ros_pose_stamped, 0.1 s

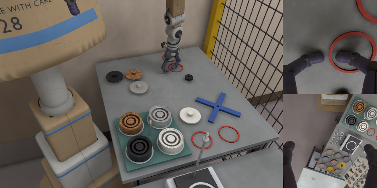R 282 -35 586, 0 0 -100, 0 100 0, 126, tips 0 -74 146, 0 74 147. L 3 618 0, 0 0 -100, 4 100 0, 18, tips 0 18 130, 0 -17 130. Base. Camera 660 -111 740, -57 45 -69, 63 78 -1
right_pose: {position: {x: 0.2817, y: -0.0349, z: 0.5859}, orientation: {x: 0.000, y: -1.000, z: 0.001, w: 0.001}}
right_gripper: {position: 0.1261}
right_thumb: {thumb_x: 0.0000, thumb_y: -0.0744, thumb_z: 0.1461}
right_index: {index_x: 0.0000, index_y: 0.0736, index_z: 0.1467}
left_pose: {position: {x: 0.0033, y: 0.6184, z: 0.0000}, orientation: {x: -0.020, y: -1.000, z: 0.001, w: 0.000}}
left_gripper: {position: 0.0177}
left_thumb: {thumb_x: 0.0000, thumb_y: 0.0175, thumb_z: 0.1302}
left_index: {index_x: 0.0000, index_y: -0.0168, index_z: 0.1303}
base: {forward: 0.0000, left: 0.0000, turn_left: 0.000}

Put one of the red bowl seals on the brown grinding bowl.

right_pose: {position: {x: 0.2818, y: -0.0349, z: 0.5858}, orientation: {x: 0.000, y: -1.000, z: 0.001, w: 0.000}}
left_pose: {position: {x: 0.0034, y: 0.6183, z: 0.0000}, orientation: {x: -0.020, y: -1.000, z: 0.001, w: 0.000}}
left_gripper: {position: 0.0080}
left_thumb: {thumb_x: 0.0000, thumb_y: 0.0125, thumb_z: 0.1302}
left_index: {index_x: 0.0000, index_y: -0.0118, index_z: 0.1303}
